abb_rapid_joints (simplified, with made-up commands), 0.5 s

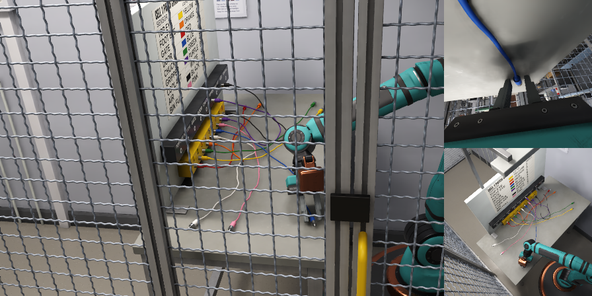R joints -35 -15 129 44 75 -110, 303 351 16, -43 52 -74, -77 -64 0, 27. Camera -253 1452 901, 54 -70 -47, -82 -57 -9
MoveAbsJ [-34.8,-14.8,129.1,44.0,75.2,-110.3], v10, fine, tool0;
g_MoveTo 27.0;

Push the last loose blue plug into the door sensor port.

MoveAbsJ [-34.8,-14.9,129.0,44.0,75.4,-110.1], v10, fine, tool0;
g_MoveTo 0.0;
